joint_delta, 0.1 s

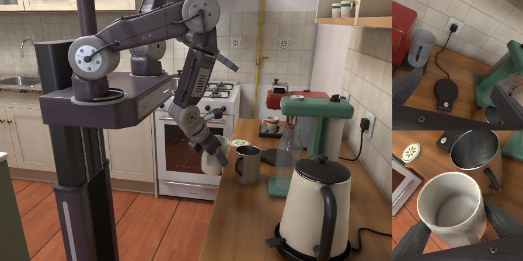R joints -10 62 136 135 53 2, 344 17 107, 24 62 -74, 77 -59 -24, 83. L joints 68 16 144 86 59 40, 364 348 355, 84 -21 -50, -9 -96 25, 110. Torso joints 880. Camera 474 -910 535, -19 92 -34, 98 20 0

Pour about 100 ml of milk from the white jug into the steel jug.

R487493492496492524490 L501501500499501500500
